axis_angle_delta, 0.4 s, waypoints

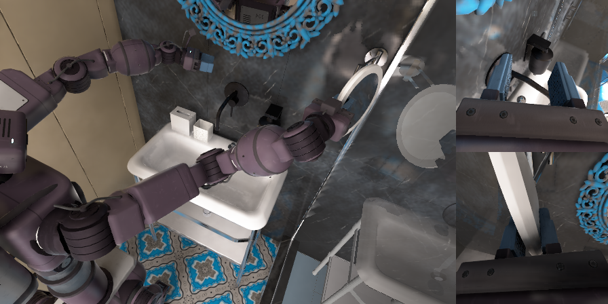R 548 -656 1513, 95 -29 6, 30 95 -8, 21. L 823 -148 1350, 43 -88 -20, -90 -44 0, 50. Camera -47 -605 1866, 64 25 -72, 43 -90 7

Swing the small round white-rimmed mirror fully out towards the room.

right position: -0.3 -2.9 0.0; rotation: -0.13 -0.17 0.98 1.2; gripper: 0.0
left position: 0.0 0.0 0.0
